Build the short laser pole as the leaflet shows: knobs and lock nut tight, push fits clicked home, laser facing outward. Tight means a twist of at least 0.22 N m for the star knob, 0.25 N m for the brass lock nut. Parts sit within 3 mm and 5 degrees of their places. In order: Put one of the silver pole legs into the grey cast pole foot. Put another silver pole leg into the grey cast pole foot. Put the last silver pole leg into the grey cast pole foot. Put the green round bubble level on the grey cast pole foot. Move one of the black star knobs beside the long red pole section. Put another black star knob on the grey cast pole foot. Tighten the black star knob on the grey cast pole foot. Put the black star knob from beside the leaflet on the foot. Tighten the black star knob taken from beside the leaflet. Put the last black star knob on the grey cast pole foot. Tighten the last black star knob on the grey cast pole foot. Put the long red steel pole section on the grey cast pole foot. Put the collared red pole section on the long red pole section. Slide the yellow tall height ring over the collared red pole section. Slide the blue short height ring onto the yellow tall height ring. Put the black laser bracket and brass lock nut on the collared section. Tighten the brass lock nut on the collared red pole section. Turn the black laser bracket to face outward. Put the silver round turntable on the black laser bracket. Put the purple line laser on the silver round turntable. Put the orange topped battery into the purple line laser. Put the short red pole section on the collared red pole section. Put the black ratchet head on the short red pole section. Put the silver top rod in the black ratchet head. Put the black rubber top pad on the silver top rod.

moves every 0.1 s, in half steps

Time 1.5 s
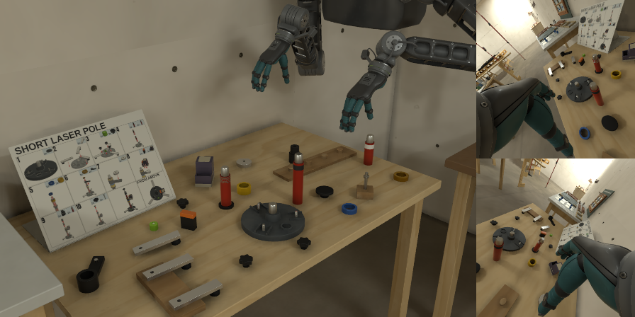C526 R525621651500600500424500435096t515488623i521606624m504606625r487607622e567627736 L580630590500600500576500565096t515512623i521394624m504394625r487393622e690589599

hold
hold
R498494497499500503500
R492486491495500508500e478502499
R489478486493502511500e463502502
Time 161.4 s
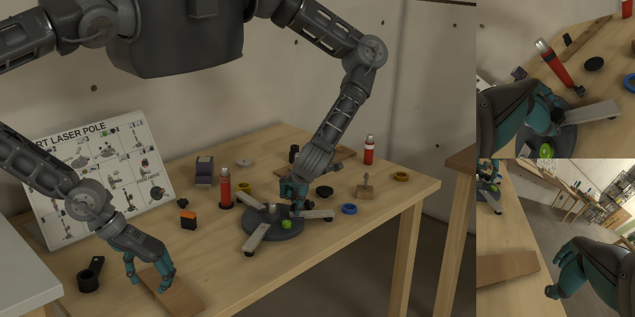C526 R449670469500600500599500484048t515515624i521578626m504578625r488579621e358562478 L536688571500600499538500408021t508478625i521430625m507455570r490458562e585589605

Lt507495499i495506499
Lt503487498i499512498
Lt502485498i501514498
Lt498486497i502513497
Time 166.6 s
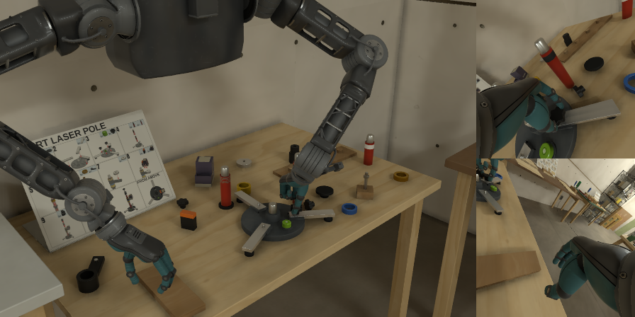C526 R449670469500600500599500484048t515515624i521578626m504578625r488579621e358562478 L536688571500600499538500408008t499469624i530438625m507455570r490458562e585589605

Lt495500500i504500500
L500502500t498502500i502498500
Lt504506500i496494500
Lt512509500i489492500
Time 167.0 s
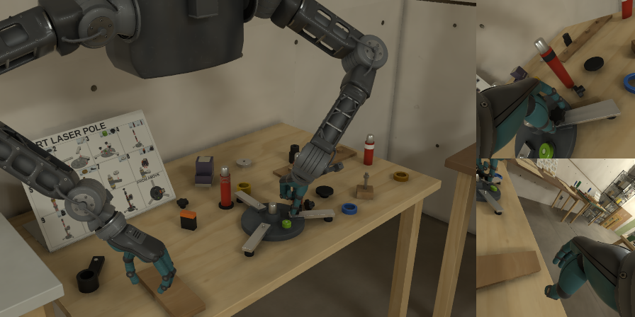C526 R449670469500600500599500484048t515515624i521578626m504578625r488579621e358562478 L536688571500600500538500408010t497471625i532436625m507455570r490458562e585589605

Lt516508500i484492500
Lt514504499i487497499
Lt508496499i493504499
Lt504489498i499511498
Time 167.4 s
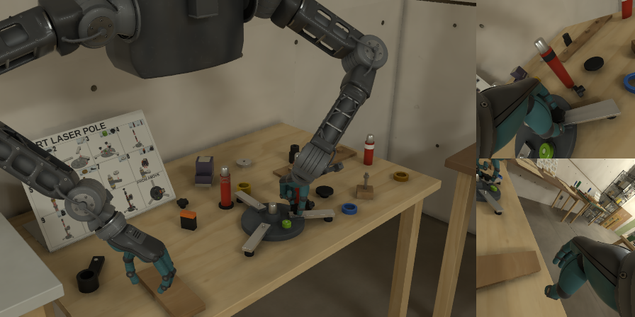C526 R449670469500600500599500484048t515515624i521578626m504578625r488579621e358562478 L536688571500600499538500408020t514478624i515431625m507455570r490458562e585589605

Lt502486498i501514498
Lt499487498
Lt498487498i503512497
Lt497487497i504512496
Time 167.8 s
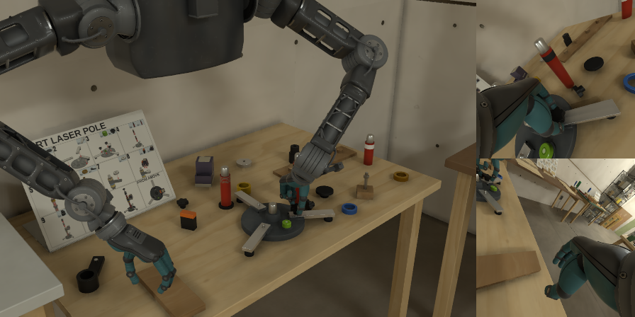C526 R449670469500600500599500484048t515515624i521578626m504578625r488579621e358562478 L536688571500600499538500408016t513475624i515434625m507455570r490458562e585589605

Lt497486497i505513496
Lt497485497i505513496
Lt497484498i504514497
Lt498483498i503514496
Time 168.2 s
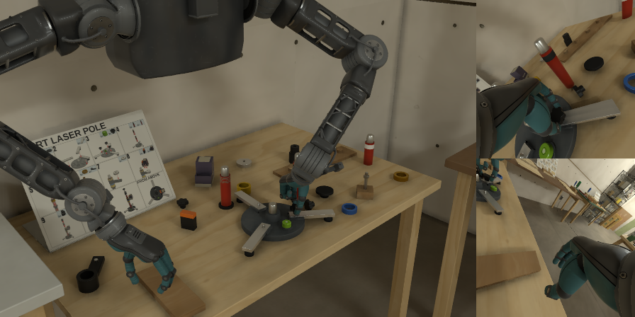C526 R449670469500600500599500484048t515515624i521578626m504578625r488579621e358562478 L536688571500600499538500408013t506473624i524435625m507455570r490458562e585589605

Lt499483499i501515497
hold
Lt497497500i503502500
Lt495501500i504499500
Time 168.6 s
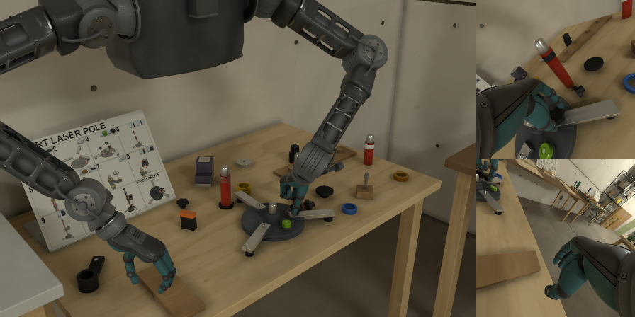C526 R449670469500600500599500484048t515515624i521578626m504578625r488579621e358562478 L536688571500600499538500408007t499469625i530439625m507455570r490458562e585589605

Li504498499
Lt501504500i499495500
Lt509508500i492492500
Lt515509500i485492500
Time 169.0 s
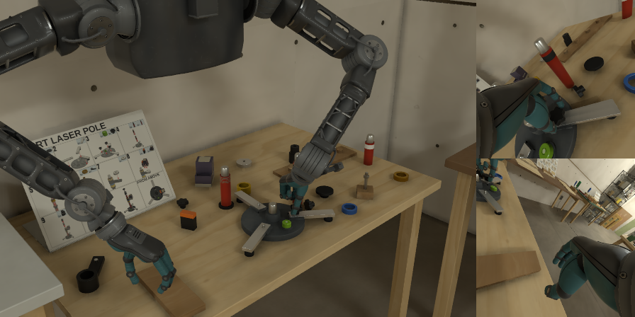C526 R449670469500600500599500484048t515515624i521578626m504578625r488579621e358562478 L536688571500600500538500408013t499473625i530434625m507455570r490458562e585589605

Lt515507500i485495500
Lt511500499i491501499
Lt506491498i497509498
Lt502486498i500514498
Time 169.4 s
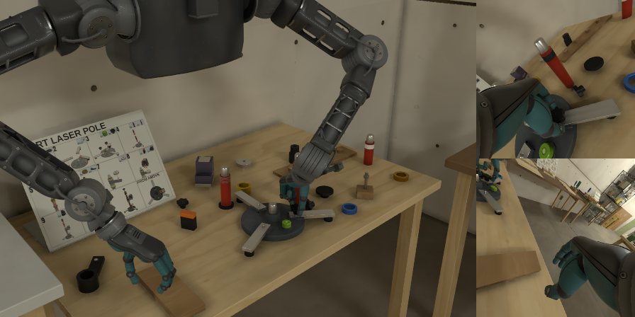C526 R449670469500600500599500484048t515515624i521578626m504578625r488579621e358562478 L536688571500600499538500408018t514477624i515432624m507455570r490458562e585589605

Lt499486498i502513498
Lt498487497
Lt497486497i503512497
Lt497486497i504513496
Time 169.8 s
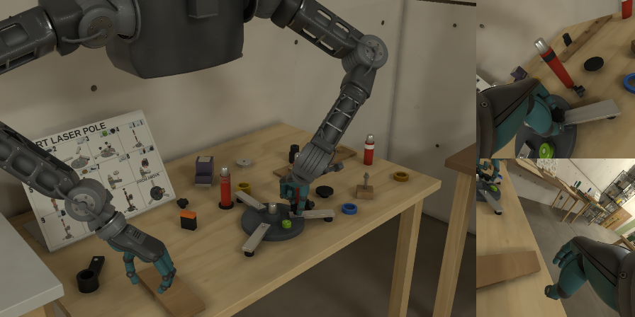C526 R449670469500600500599500484048t515515624i521578626m504578625r488579621e358562478 L536688571500600500538500408016t512476624i516434625m507455570r490458562e585589605

Lt497485497i505513496
Lt497484497i505514496
Lt498483498i504514497
Lt499483499i502515497
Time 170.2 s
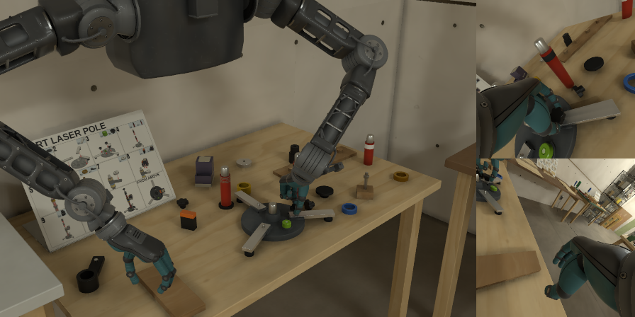C526 R449670469500600500599500484048t515515624i521578626m504578625r488579621e358562478 L536688571500600500538500408012t504473624i525436625m507455570r490458562e585589605

Lt501483499
Lt496496500i503503500
Lt496499500i504500500
Lt495501499i504499499
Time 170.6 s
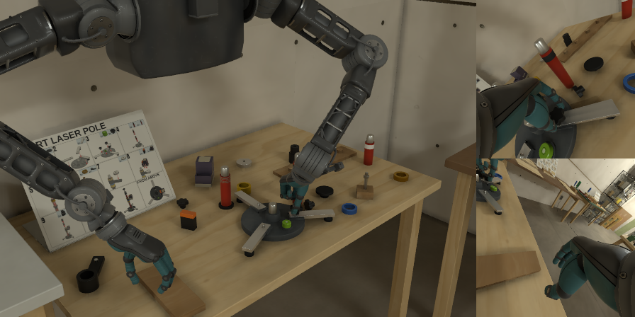C526 R449670469500600500599500484048t515515624i521578626m504578625r488579621e358562478 L536688571500600499538500408007t497469625i531439626m507455570r490458562e585589605

Lt499503499i501497499
Lt506507500i495493500
Lt514509500i488491500
Lt516508500i484493500
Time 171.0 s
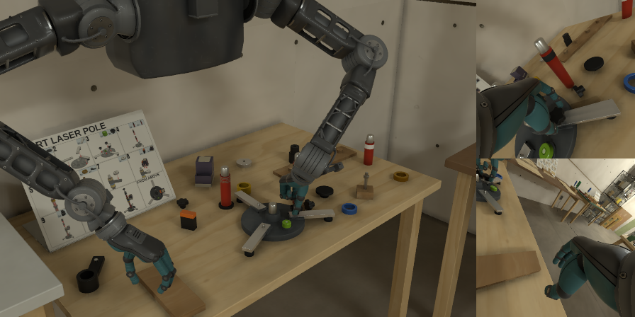C526 R449670469500600500599500484048t515515624i521578626m504578625r488579621e358562478 L536688571500600499538500408016t503475625i527432625m507455570r490458562e585589605

Lt512503500i488498500
Lt507495499i494506499
Lt503487498i499512498
Lt502484497i501514497
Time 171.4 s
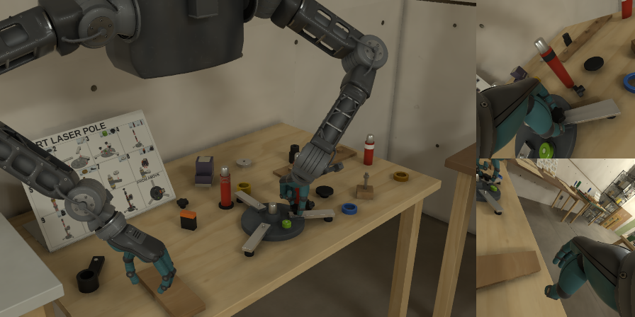C526 R449670469500600500599500484048t515515624i521578626m504578625r488579621e358562478 L536688571500600499538500408019t514477624i515432625m507455570r490458562e585589605

Lt499486497i503513497
Lt498486497
Lt497485498i504513497
Lt497484498i505513497
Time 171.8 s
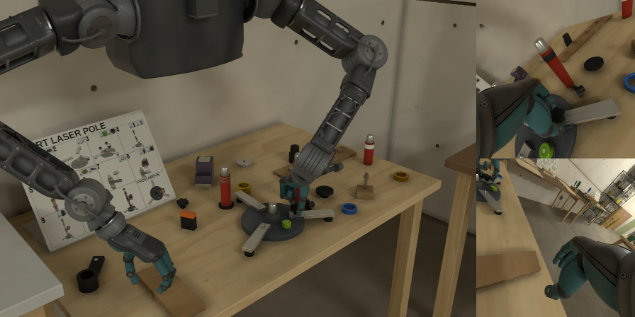C526 R449670469500600500599500484048t515515624i521578626m504578625r488579621e358562478 L536688571500600500538500408017t511476624i517433625m507455570r490458562e585589605

Lt497483498i505514497
Lt498483497i504515496
Lt499483498i502515496
Lt501483498i501515496
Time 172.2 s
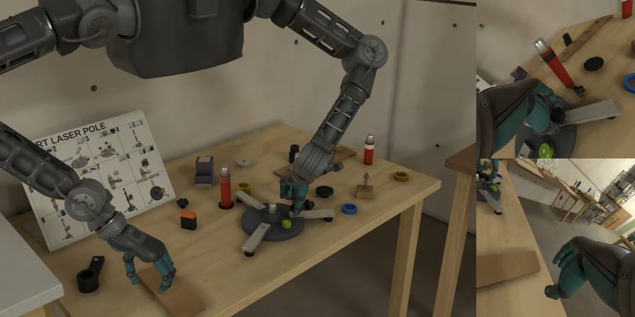C526 R449670469500600500599500484048t515515624i521578626m504578625r488579621e358562478 L536688571500600500538500408011t502472624i526437625m507455570r490458562e585589605

hold
Lt497498500i503502500
Lt496501500i504499500
Lt497502500i503497500
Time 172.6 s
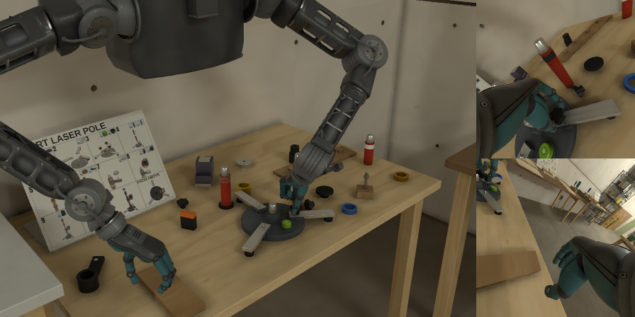C526 R449670469500600500599500484048t515515624i521578626m504578625r488579621e358562478 L536688571500600499538500408007t497469624i532439625m507455570r490458562e585589605

Lt503505500i498494500
Lt510508500i490492500
Lt516509500i485492500
Lt514505500i486496500
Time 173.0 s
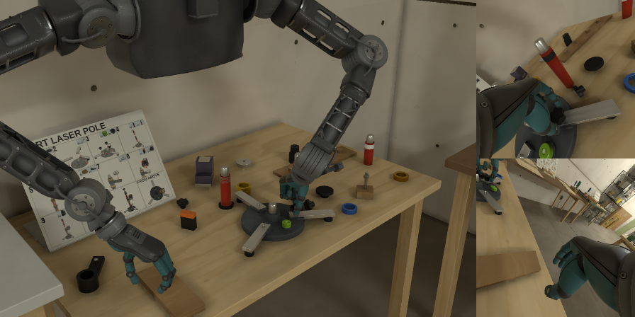C526 R449670469500600500599500484048t515515624i521578626m504578625r488579621e358562478 L536688571500600499538500408018t506476625i523431625m507455570r490458562e585589605

Lt509499499i492502499
Lt505490498i498510498
Lt503485498i501514498
Lt500485498i502514498
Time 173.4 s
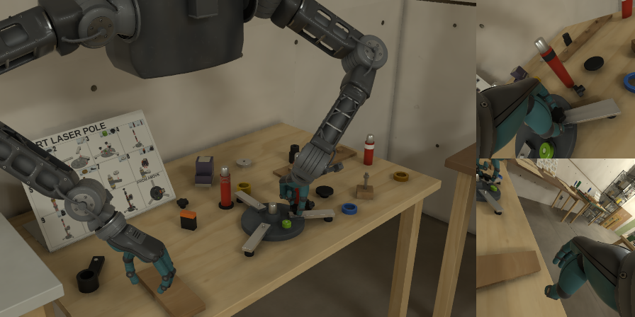C526 R449670469500600500599500484048t515515624i521578626m504578625r488579621e358562478 L536688571500600499538500408019t513477624i516432625m507455570r490458562e585589605

Lt499485497i502513497
Lt498485497i503513496
Lt498484497i504514496
Lt498483497i505514496
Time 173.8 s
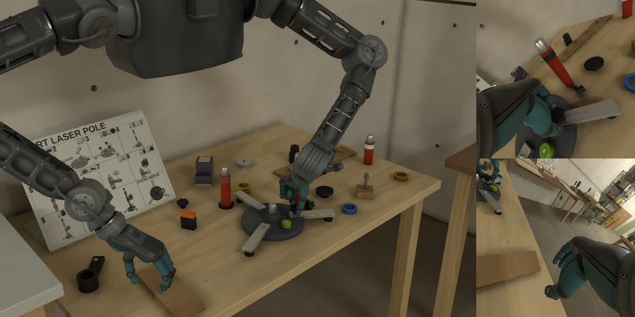C526 R449670469500600500599500484048t515515624i521578626m504578625r488579621e358562478 L536688571500600500538500408018t509477624i518433625m507455570r490458562e585589605

Lt498482497i505515496
Lt499482498i503516496
Lt501484499i501515496
Li500515496
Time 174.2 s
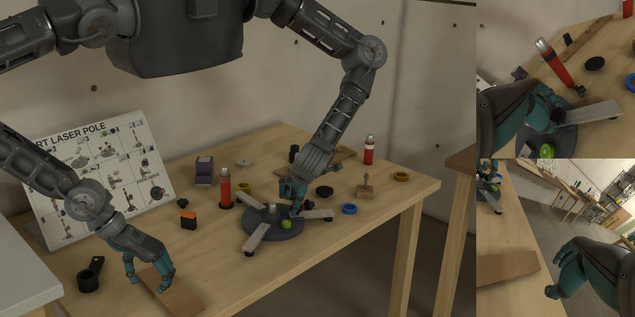C526 R448670469500600500599500484048t515515624i521578626m504578625r488579621e358562478 L536688571500600500538500408008t500469624i527437625m507455570r490458562e585589605

Lt498499501i503504500
Lt497502501i504501500
Li503499500
Lt501504500i500497499
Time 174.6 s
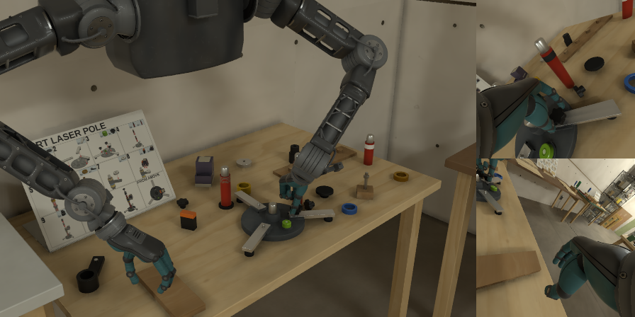C526 R449670469500600500599500484048t515515624i521578626m504578625r488579621e358562478 L536688571500600500538500408008t495470624i533438625m507455570r490458562e585589605

Lt508507500i493493499
Lt515509500i487492500
Lt517507500i485494500
Lt511502499i489500500
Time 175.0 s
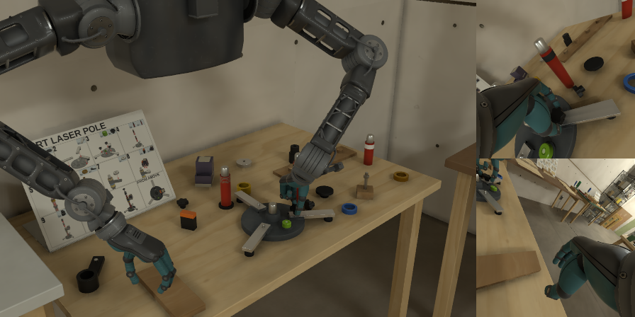C526 R449670469500600500599500484048t515515624i521578626m504578625r488579621e358562478 L536688571500600499538500408020t509478625i520430625m507455570r490458562e585589605

Lt505494499i495507499
Lt502487498i500513498
Lt502485498i502514498
Lt499486497i503513497
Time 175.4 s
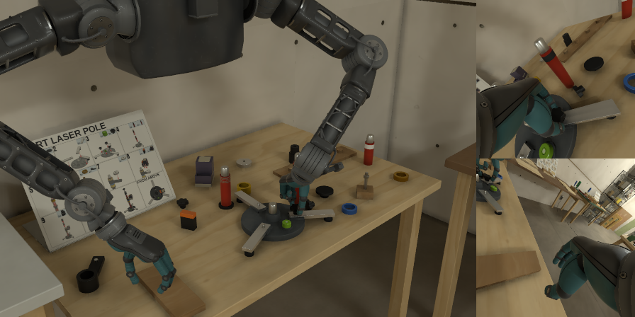C526 R449670469500600500599500484048t515515624i521578626m504578625r488579621e358562478 L536688571500600499538500408017t514476624i515432625m507455570r490458562e585589605

Lt498486497i503513496
Lt497486497i504514496
Lt496485497i504514496
Lt496484497i505515496
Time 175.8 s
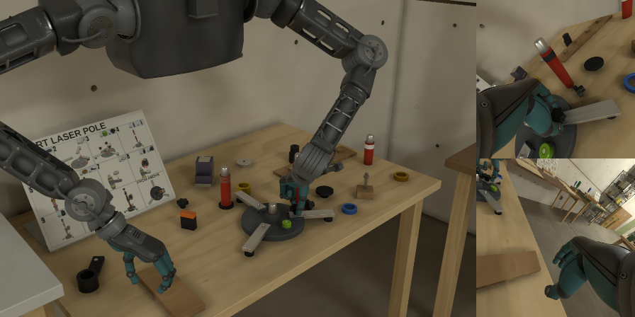C526 R449670469500600500599500484048t515515624i521578626m504578625r488579621e358562478 L536688571500600500538500408016t510475624i520433625m507455570r490458562e585589605

Lt496483498i504516496
Lt498482498i503516496
Lt500482498i500516496
hold
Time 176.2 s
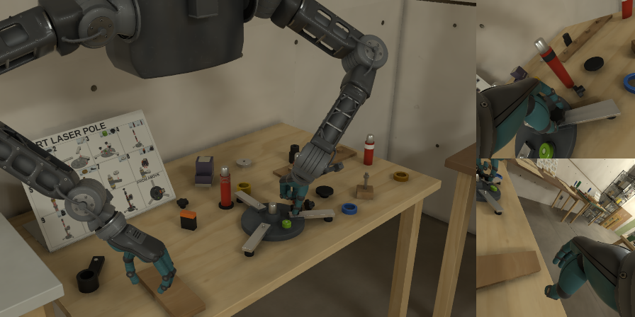C526 R449670469500600500599500484048t515515624i521578626m504578625r488579621e358562478 L536688571500600499538500408009t500470624i529438625m507455570r490458562e585589605

Lt496498500i502502500
Lt495501500i503499500
Lt498503500i502498500
Lt504506500i496494500
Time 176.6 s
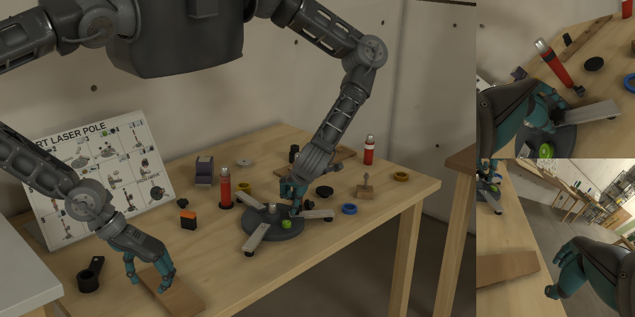C526 R449670469500600500599500484048t515515624i521578626m504578625r488579621e358562478 L536688571500600500538500408009t495470624i533438625m507455570r490458562e585589605

Lt512508500i489492500
Lt516508500i484493500
Lt514504499i487497499
Lt509497499i494504499
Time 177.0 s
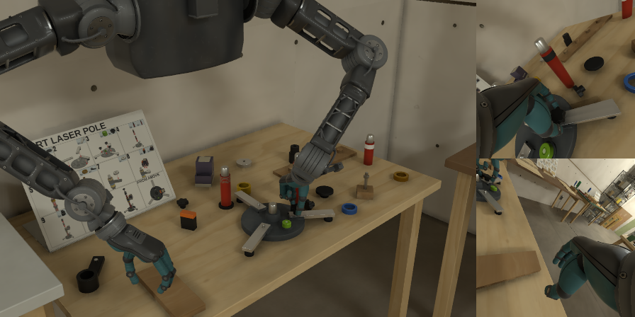C526 R449670469500600500599500484048t515515624i521578626m504578625r488579621e358562478 L536688571500600499538500408021t511478624i517430625m507455570r490458562e585589605

Lt504489498i499511498
Lt502486498i501514498
Lt499487498
Lt498487498i503512497
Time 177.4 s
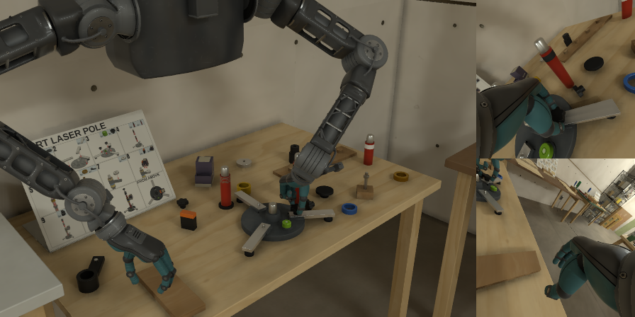C526 R449670469500600500599500484048t515515624i521578626m504578625r488579621e358562478 L536688571500600499538500408016t514475624i515434625m507455570r490458562e585589605

Lt497487498
Lt497486497i505513496
Lt496485497i505513496
Lt497484498i505514497
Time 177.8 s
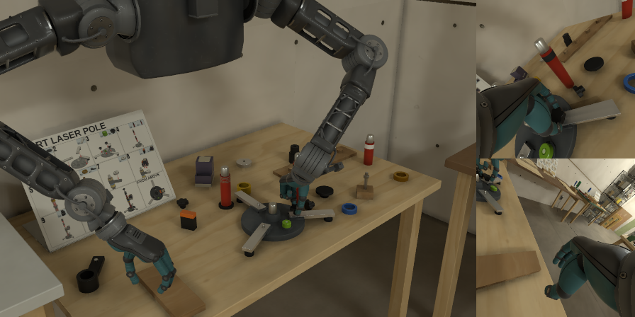C526 R449670469500600500599500484048t515515624i521578626m504578625r488579621e358562478 L536688571500600499538500408014t508474624i521435625m507455570r490458562e585589605

Lt498483498i503514496
Lt500483498i501515496
hold
Lt496497500i502502500
